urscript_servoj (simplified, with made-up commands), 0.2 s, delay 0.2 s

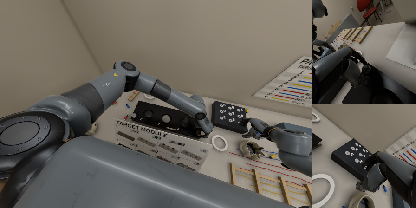R joints 38 104 -90 118 -2 -17 102, 451 -399 107, 0 1 -100, 100 2 0, 52, tips 17 12 124, 27 81 124, 6 81 125, -13 40 67. L joints 74 18 -95 90 97 -36 -39, 386 -173 57, 0 1 -100, 42 91 1, 23, tips 17 -19 123, 26 -74 125, 6 -44 75, -13 -40 66. Torso joints 744. Base. Head 17 57. Camera 117 21 685, 52 16 -84, 29 -96 0
right: servoj([0.6593, 1.8122, -1.5703, 2.0598, -0.0399, -0.2898, 1.7757])
right: rq_move(117)
right: set_thumb([0.017, 0.012, 0.124])
right: set_index([0.027, 0.081, 0.124])
right: set_middle([0.006, 0.081, 0.125])
right: set_ring([-0.013, 0.040, 0.067])
left: servoj([1.2838, 0.3086, -1.6626, 1.5743, 1.6945, -0.6250, -0.6772])
left: rq_move(194)
left: set_thumb([0.017, -0.019, 0.123])
left: set_index([0.026, -0.074, 0.125])
left: set_middle([0.006, -0.044, 0.075])
left: set_ring([-0.013, -0.040, 0.066])
set_torso([0.744])
set_base([0.000, 0.000, 0.0000])
set_head([0.2994, 1.0004])

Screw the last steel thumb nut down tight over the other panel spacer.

right: servoj([0.6607, 1.8141, -1.5711, 2.0613, -0.0378, -0.2895, 1.7740])
right: rq_move(118)
right: set_thumb([0.017, 0.013, 0.124])
right: set_ring([-0.013, 0.040, 0.068])
left: servoj([1.2093, 0.3944, -1.7296, 1.7307, 1.0380, -0.5101, 0.1615])
left: rq_move(193)
left: set_middle([0.006, -0.044, 0.074])
